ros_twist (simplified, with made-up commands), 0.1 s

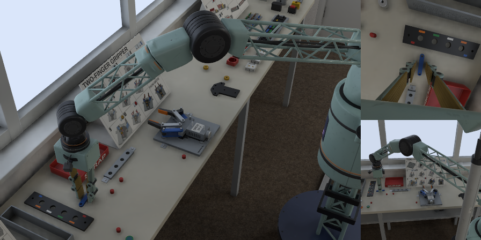R 797 717 828, 0 0 -100, 100 9 0, 33. Base. Camera -1 1554 2105, 35 -68 -65, -89 -46 0

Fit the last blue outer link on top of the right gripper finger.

twist: {linear: {x: 0.000, y: 0.000, z: 0.000}, angular: {x: 0.00, y: 0.00, z: 0.00}}
gripper: {position: 0.033}
cmd_vel: {linear: {x: 0.000, y: 0.000}, angular: {z: 0.00}}
